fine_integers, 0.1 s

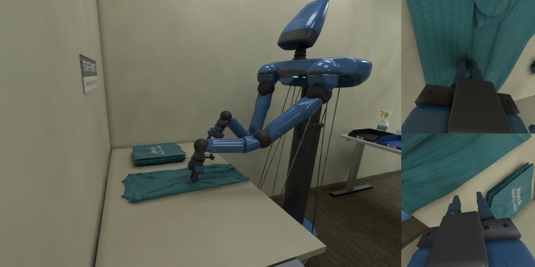R 530 -134 136, 50 0 -87, 84 -26 48, 40. L 680 36 24, 5 -31 -95, 0 -95 31, 15. Base. Camera 1007 1014 571, -33 -90 -27, -94 34 3
53033,-13398,13561,21911,16858,5824,3976,68007,3602,2383,28254,137,770,1503,0,0,0

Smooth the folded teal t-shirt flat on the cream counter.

53032,-13388,13565,21918,16866,5850,3976,67998,3348,2362,28254,138,787,1970,-1,-1,0
